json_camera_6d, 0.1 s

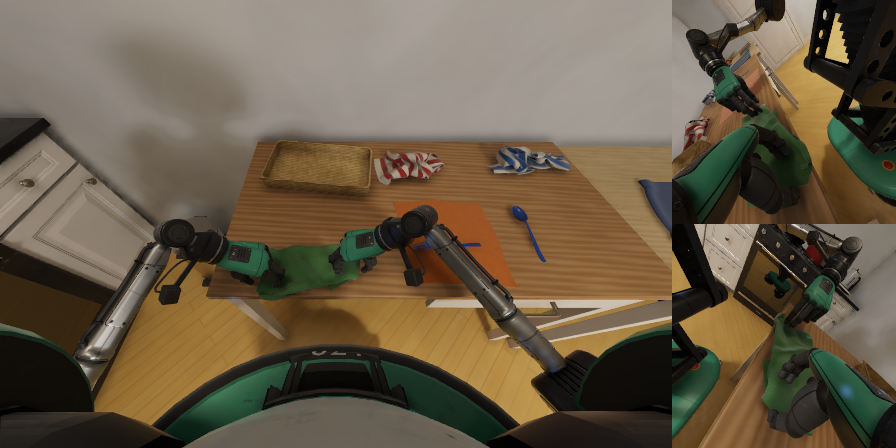R 41 112 562, -4 57 82, -100 -5 -1, 45, tips 15 17 124, 23 77 125, 7 77 125, -10 40 66, -22 39 59. L -179 139 546, 2 57 82, -100 1 1, 45, tips 15 -17 124, 24 -77 126, 7 -77 126, -10 -41 66, -21 -39 59. Base. Head 0 52. Camera 1377, 0 -58 -82
{"right": {"position": [0.041, 0.112, 0.562], "rotation": [-0.035, 0.817, -0.576, -0.998, -0.053, -0.014], "gripper": 0.045, "thumb": [0.015, 0.017, 0.124], "index": [0.023, 0.077, 0.125], "middle": [0.007, 0.077, 0.125], "ring": [-0.010, 0.040, 0.066], "little": [-0.022, 0.039, 0.059]}, "left": {"position": [-0.179, 0.139, 0.546], "rotation": [0.002, 0.819, -0.574, -1.000, 0.013, 0.015], "gripper": 0.045, "thumb": [0.015, -0.017, 0.124], "index": [0.024, -0.077, 0.126], "middle": [0.007, -0.077, 0.126], "ring": [-0.010, -0.041, 0.066], "little": [-0.021, -0.039, 0.059]}, "base": [0.000, 0.000, 0.000], "head": [-0.001, 0.906]}

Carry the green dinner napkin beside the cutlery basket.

{"right": {"position": [0.040, 0.116, 0.568], "rotation": [-0.037, 0.818, -0.575, -0.998, -0.055, -0.014], "gripper": 0.045, "thumb": [0.015, 0.017, 0.124], "index": [0.023, 0.077, 0.125], "middle": [0.007, 0.077, 0.125], "ring": [-0.010, 0.040, 0.066], "little": [-0.021, 0.040, 0.059]}, "left": {"position": [-0.179, 0.144, 0.552], "rotation": [0.003, 0.819, -0.574, -1.000, 0.014, 0.014], "gripper": 0.046, "thumb": [0.015, -0.016, 0.125], "index": [0.024, -0.077, 0.126], "middle": [0.007, -0.077, 0.126], "ring": [-0.010, -0.041, 0.066], "little": [-0.021, -0.040, 0.059]}, "base": [0.000, 0.000, 0.000], "head": [0.000, 0.905]}
